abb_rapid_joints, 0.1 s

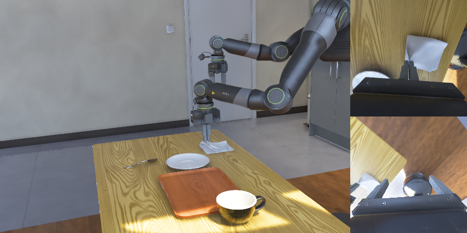R joints 61 -24 47 -5 -105 32, 594 99 957, 0 0 -100, 0 -100 0, 110. L joints 20 28 79 28 -100 -45, 511 405 802, 0 0 -100, -71 -71 1, 2. Torso joints 765. Camera -158 1711 1271, 51 -82 -24, -86 -52 -6
T_ROB_R: MoveAbsJ [61.5,-23.6,46.8,-5.3,-105.4,31.6], vmax, fine, tool0;
T_ROB_R: g_MoveTo 110.0;
T_ROB_L: MoveAbsJ [19.5,28.2,79.3,27.9,-99.6,-45.3], vmax, fine, tool0;
T_ROB_L: g_MoveTo 2.1;
Set_torso [765.1];

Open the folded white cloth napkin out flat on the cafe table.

T_ROB_R: MoveAbsJ [61.5,-23.5,46.7,-5.3,-105.4,31.5], vmax, fine, tool0;
T_ROB_L: MoveAbsJ [22.6,26.6,79.5,25.3,-103.3,-44.4], vmax, fine, tool0;
T_ROB_L: g_MoveTo 0.0;
